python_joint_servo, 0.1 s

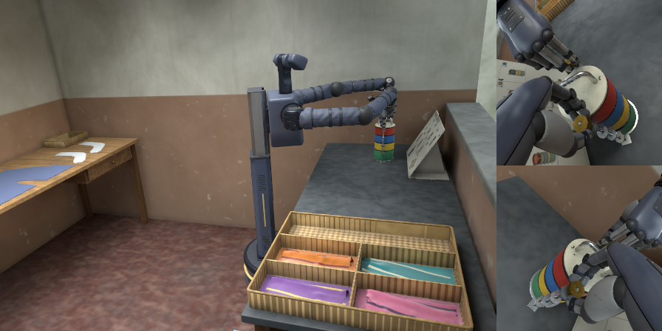R joints 90 13 -80 66 103 -67 -29, 598 57 1009, -1 0 -100, 18 98 -1, 18, tips 15 29 124, 24 61 126, 6 63 126, -10 40 60, -21 40 54. L joints 95 20 -94 31 132 -95 -91, 652 185 1006, 0 0 -100, 24 97 0, 16, tips 15 -30 124, 24 -60 125, 6 -63 126, -10 -43 56, -22 -42 51. Torso joints 653. Base. Camera -106 -2141 1630, -4 94 -34, 100 1 -8
right.servo_j([1.567, 0.227, -1.391, 1.157, 1.801, -1.167, -0.501])
right.gripper.move(0.018)
right.move_thumb(0.015, 0.029, 0.124)
right.move_index(0.024, 0.061, 0.126)
right.move_middle(0.006, 0.063, 0.126)
right.move_ring(-0.010, 0.040, 0.060)
right.move_little(-0.021, 0.040, 0.054)
left.servo_j([1.665, 0.354, -1.642, 0.543, 2.298, -1.651, -1.584])
left.gripper.move(0.016)
left.move_thumb(0.015, -0.030, 0.124)
left.move_index(0.024, -0.060, 0.125)
left.move_middle(0.006, -0.063, 0.126)
left.move_ring(-0.010, -0.043, 0.056)
left.move_little(-0.022, -0.042, 0.051)
torso.move(0.653)
base.move(0.000, 0.000, 0.000)

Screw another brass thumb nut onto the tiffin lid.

right.servo_j([1.611, 0.282, -1.475, 1.317, 1.618, -1.050, -0.053])
right.gripper.move(0.003)
right.move_thumb(0.017, 0.042, 0.121)
right.move_index(0.022, 0.051, 0.123)
right.move_middle(0.006, 0.054, 0.122)
right.move_ring(-0.010, 0.041, 0.057)
right.move_little(-0.021, 0.041, 0.052)
left.servo_j([1.664, 0.349, -1.642, 0.532, 2.296, -1.655, -1.588])
left.gripper.move(0.001)
left.move_thumb(0.016, -0.047, 0.119)
left.move_index(0.023, -0.051, 0.122)
left.move_middle(0.006, -0.051, 0.121)
